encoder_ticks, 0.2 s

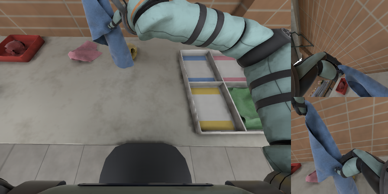R joints 99 37 -58 109 61 -82 155, 553 117 265, 21 82 -54, 97 -23 2, 0, tips 12 38 102, 17 48 105, 3 46 103. L joints 156 54 -108 97 114 -122 143, 574 165 422, 43 31 -85, -65 -55 -53, 0, tips 12 -39 102, 18 -49 105, 3 -43 102. Torso joints 155. Base. Head 0 49. Camera 194 1 445, 46 0 -89, 0 -100 0
3172,2465,1383,3284,2747,1120,3809,0,12,38,102,17,48,105,3,46,103,3819,2661,822,3157,3349,658,3671,0,12,-39,102,18,-49,105,3,-43,102,155,0,0,2048,2048,2602

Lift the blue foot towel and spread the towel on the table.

3195,2484,1377,3281,2786,1128,3779,0,14,50,97,17,38,100,3,44,102,3778,2753,890,3212,3279,740,3569,0,15,-49,97,17,-37,100,4,-43,103,156,0,0,2048,2048,2602
